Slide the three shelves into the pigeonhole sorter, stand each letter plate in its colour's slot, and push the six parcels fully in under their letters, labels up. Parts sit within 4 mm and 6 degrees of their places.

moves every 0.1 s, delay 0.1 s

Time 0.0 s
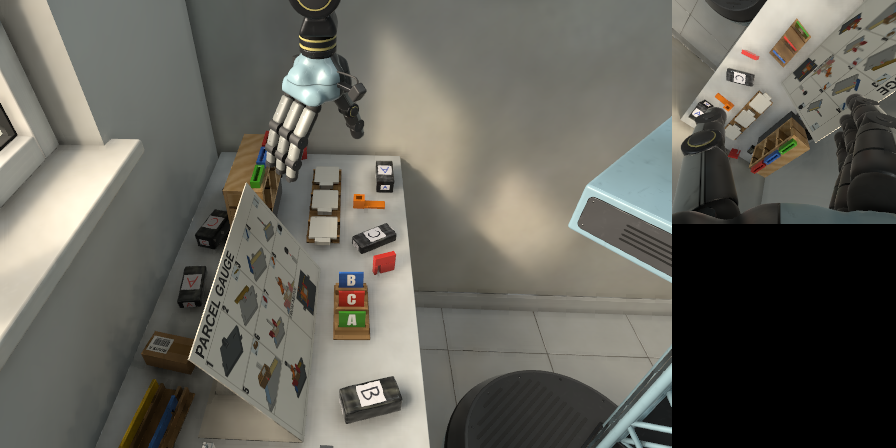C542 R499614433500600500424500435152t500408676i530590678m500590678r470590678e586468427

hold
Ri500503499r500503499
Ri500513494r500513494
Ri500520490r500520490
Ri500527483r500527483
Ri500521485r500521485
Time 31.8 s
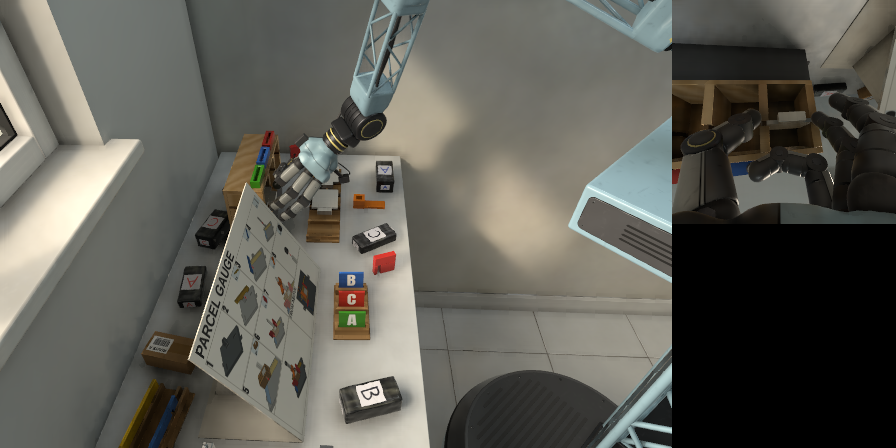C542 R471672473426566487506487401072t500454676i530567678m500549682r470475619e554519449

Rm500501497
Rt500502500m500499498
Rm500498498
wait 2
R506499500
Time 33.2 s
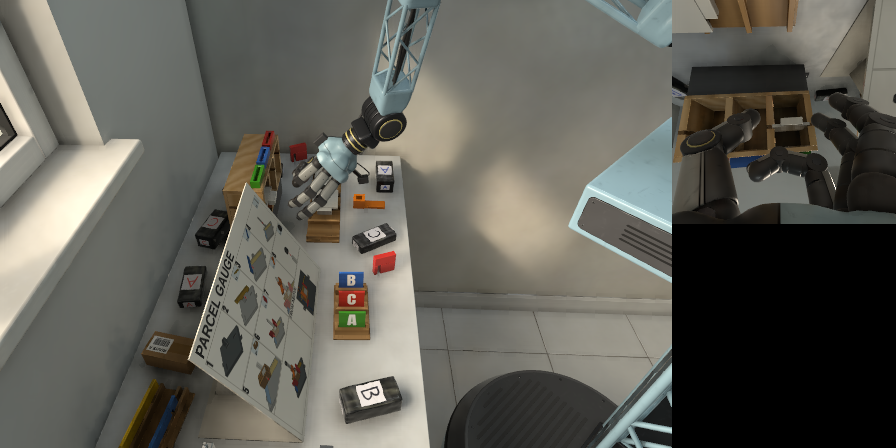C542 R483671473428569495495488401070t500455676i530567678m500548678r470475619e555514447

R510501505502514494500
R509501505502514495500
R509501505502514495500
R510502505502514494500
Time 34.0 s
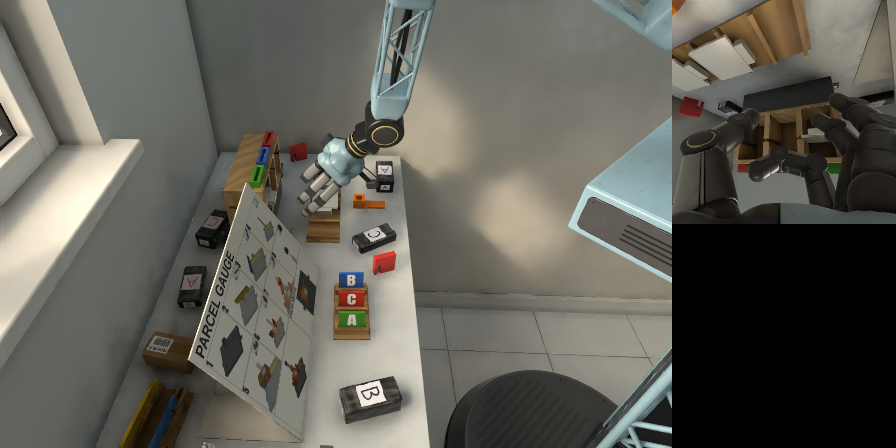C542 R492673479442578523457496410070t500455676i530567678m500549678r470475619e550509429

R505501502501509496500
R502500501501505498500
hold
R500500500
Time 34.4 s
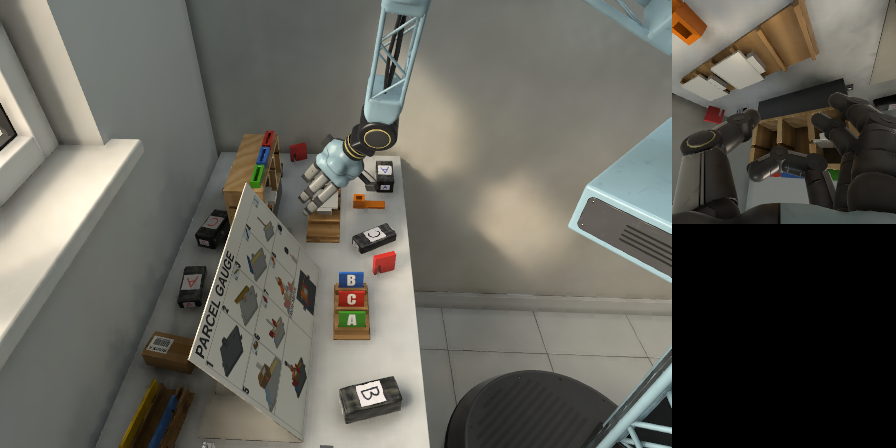C542 R494673480450581531446499416070t500455676i530567678m500549678r470475619e547509421

hold
hold
Ri500503501m500496500
Ri500513498
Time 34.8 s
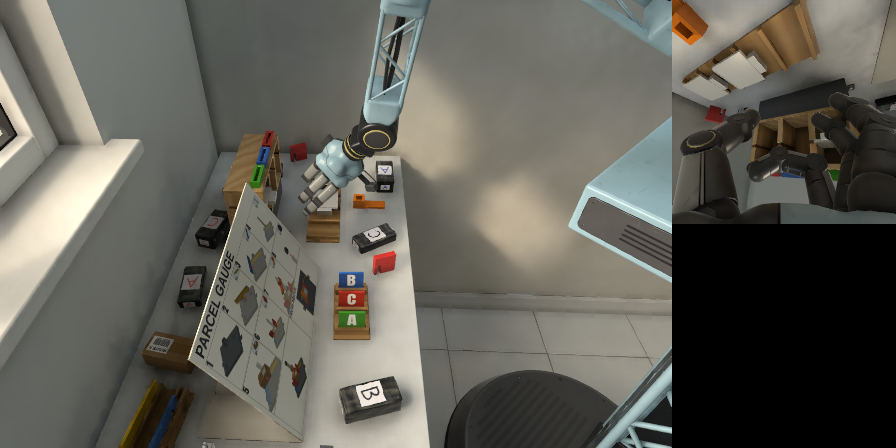C542 R494673480450580532446500416070t500455676i530567678m500548678r470475619e547510420

Ri500517496
Ri500516496
Ri500511497
Ri500508499
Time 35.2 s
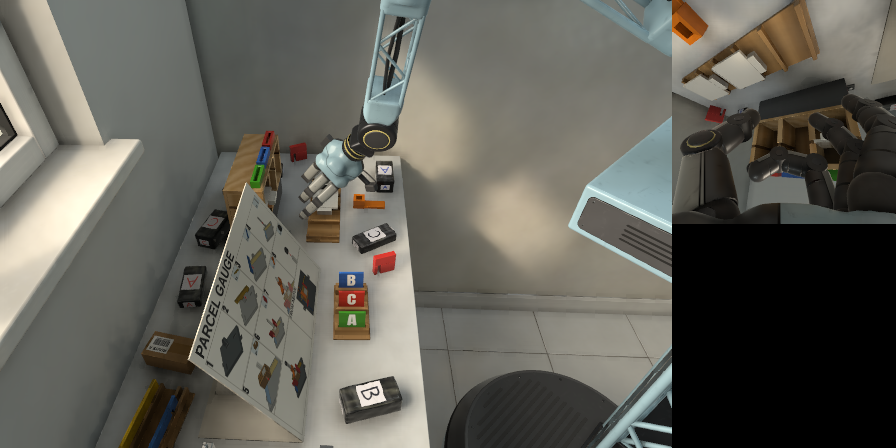C542 R494673480450580532446500416067t500455676i530585675m500545678r470475619e547510420

Ri500506499
Ri500506499
Ri500506499
Ri500506499
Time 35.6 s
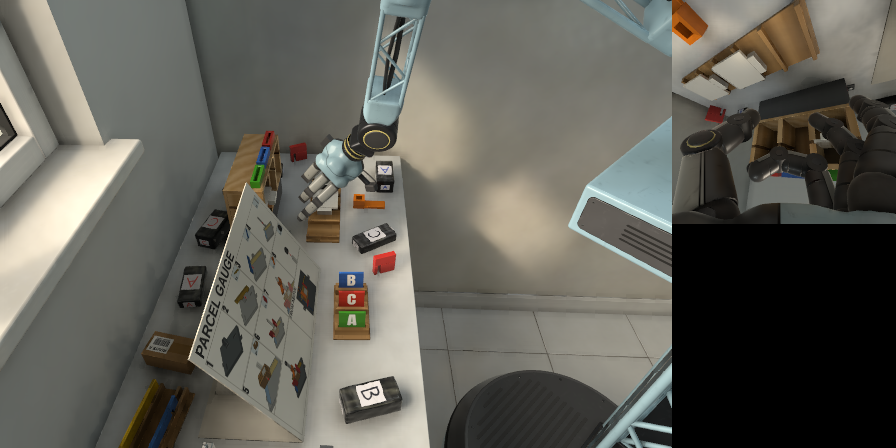C542 R494673480450580532446500416067t500455676i530593674m500545678r470475619e547510420

Ri500506498
Ri500507498
Ri500507497
R501501501500501500500i500506498
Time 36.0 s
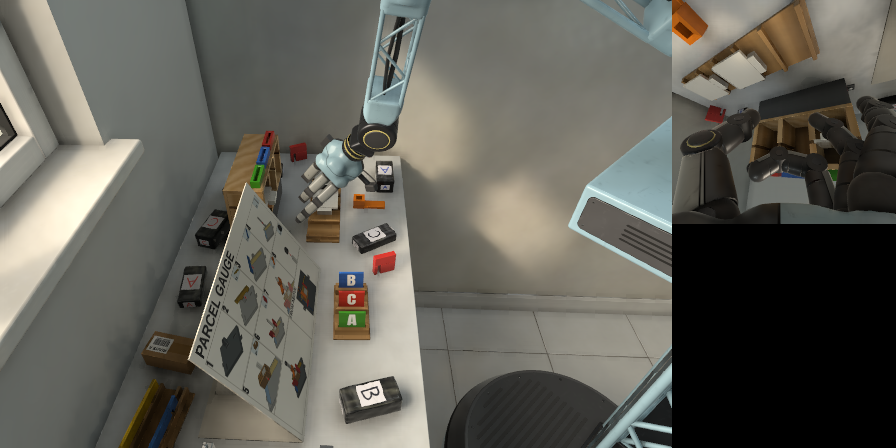C542 R494673480450580532446500416067t500455676i530603671m500545678r470475619e547510420

R501502501500504500500i500506497
R502505502500508500500i500506497
R503507502499511500500i500506497
R504508503499513499500i500504498
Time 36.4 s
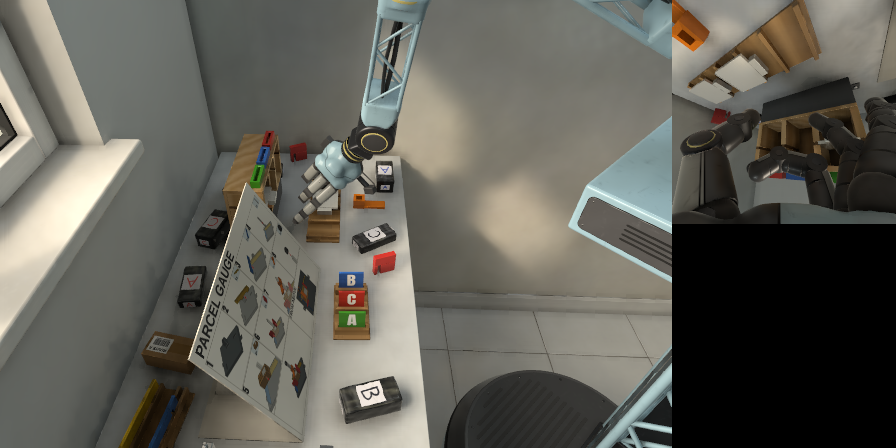C542 R494675480452581535440499420067t500455676i530610668m500545678r470475619e545511418

R503507504500514499500
R502507503500514499500
R502507502500514500500
R502507503500514500500
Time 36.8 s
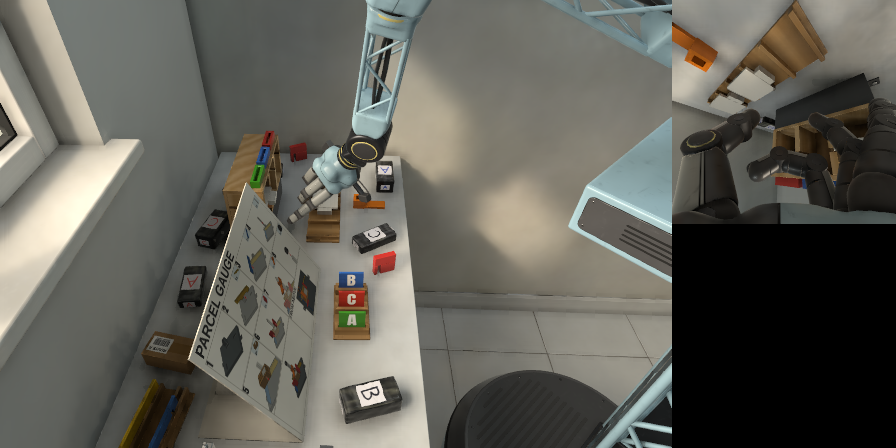C542 R496678482460581542426499433067t500455676i530613666m500545678r470475619e542515411

R503508503500515499500
R503508502500514499500
R503507503500514500500
R504507504500514500500
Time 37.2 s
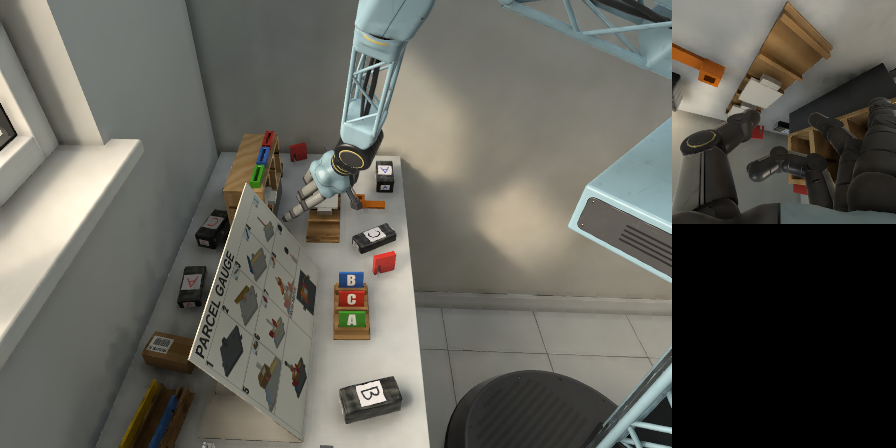C542 R497681483470582549414499449067t500455676i530613666m500545678r470475619e538521402

R503507505500514499500
R502508504499514499500
R503508504499514499500
R503507504500514499500
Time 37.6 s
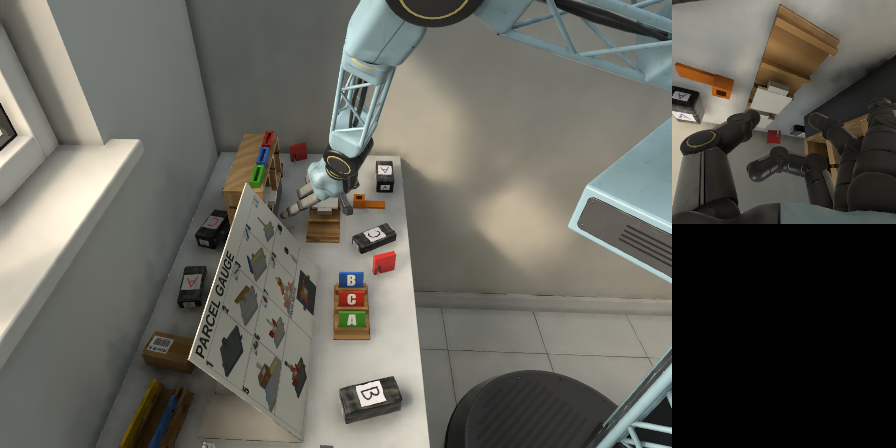C542 R498684485480583553406499467067t500455676i530613666m500545678r470475619e535528393

R502507503500514499500
R502508502500514500500
R503508504500514500500
R503508505500514500500
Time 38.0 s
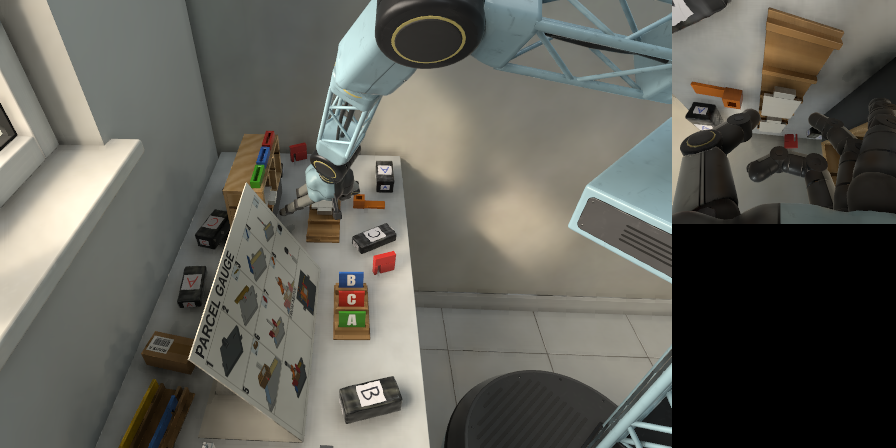C542 R500687487491583555401499486067t500455676i530613666m500545678r470475619e533537385

R502507504500514499500
R500509503500511499500
R498513504
R497517505
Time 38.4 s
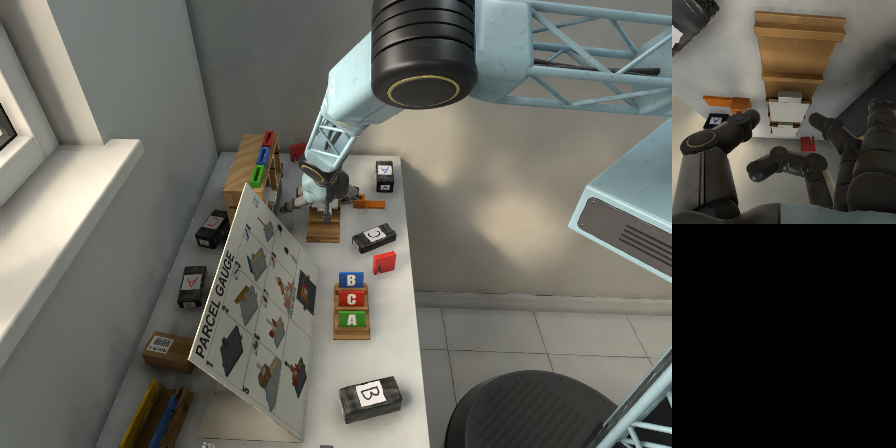C542 R500691488501583555400500503067t500455676i530613666m500545678r470475619e531547378

R495518506
R495517504
R496516504
R498515504
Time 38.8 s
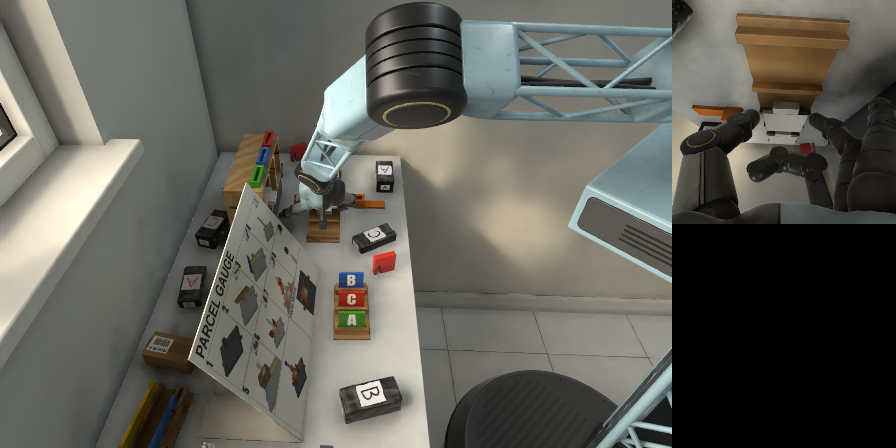C542 R498698490502583555400500503067t500455676i530613666m500545678r470475619e530555380

R499512504
R500508502
hold
R500501500
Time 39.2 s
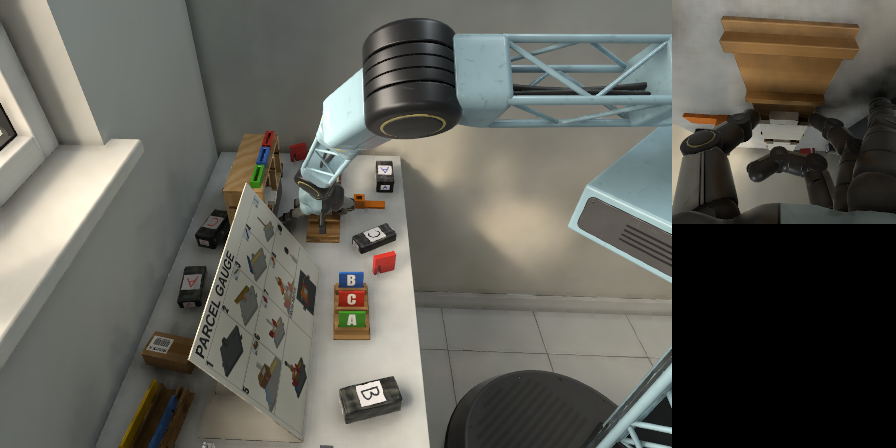C542 R498702491502583555400500503067t500455676i530613666m500545678r470475619e530560381

hold
hold
Rt500516501m500490501
Rt500515501m500487499
Rt500515501m500487499
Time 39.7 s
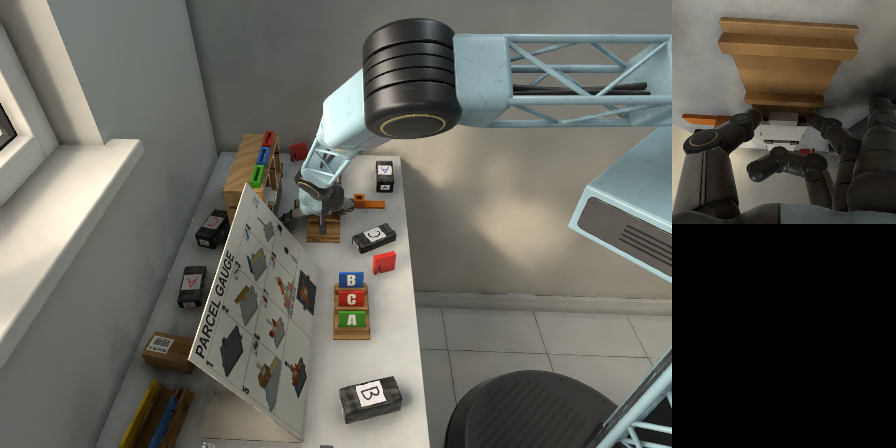C542 R498702491501583555400500503059t500460677i530613666m500542679r470475619e530560382

Rt500517500m500484498
Rt500519498m500484497
Rt500518498
Rm500481496
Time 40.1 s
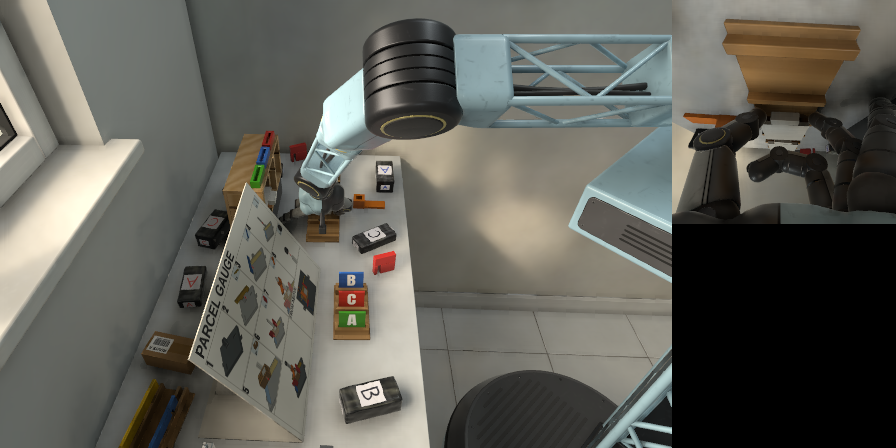C542 R498702491502583555400500503058t500464679i530613666m500545680r470475619e530560381

Rt500515497
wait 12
R499500499
R498500498
R498500498
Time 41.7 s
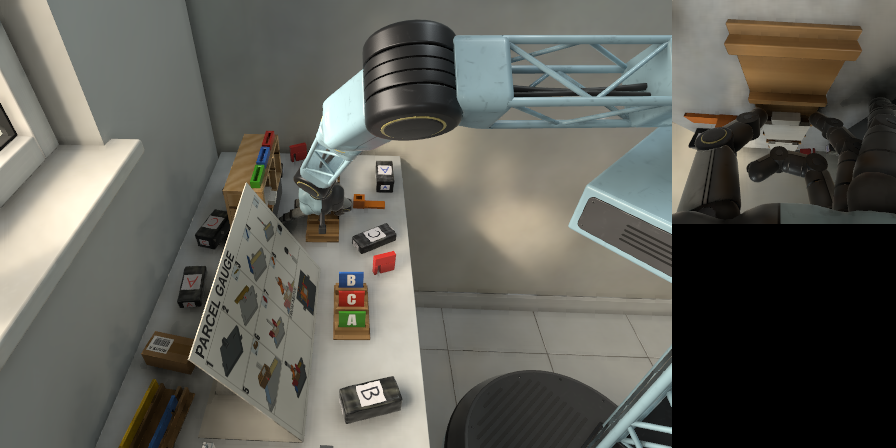C542 R498702491502583555400501503058t500464680i530613666m500546680r470475619e530560381

hold
hold
Rt500520496m500490498
Rt500525493m500487499
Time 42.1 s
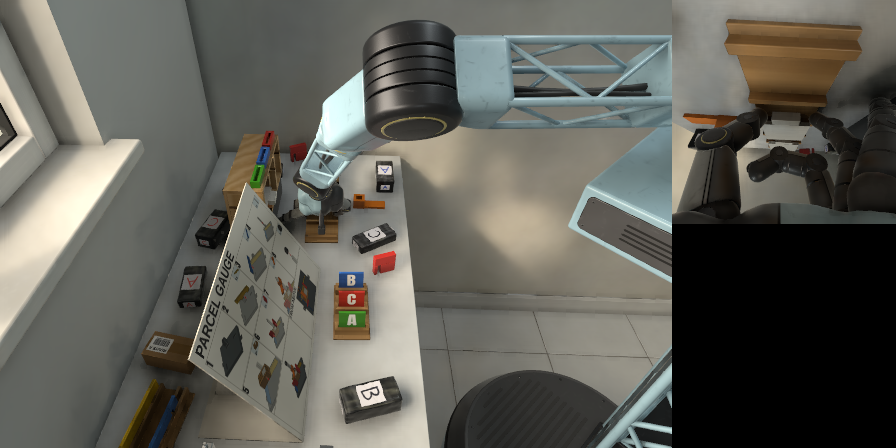C542 R497702491502583555400500503058t500465680i530613666m500546680r470475619e530560381

Rt500524494m500485499
R500500500t500518495m500478498
Rt500515496m500474498
Rt500514496m500474497
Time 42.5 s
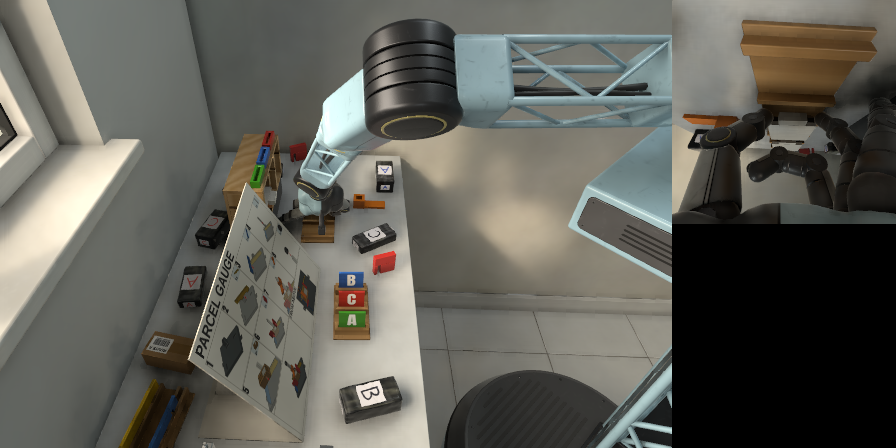C542 R497702491501583555400500503058t500472679i530613666m500554681r470475619e530560381

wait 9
R501500500
R503500500
R504500500
R505501499
R505501499
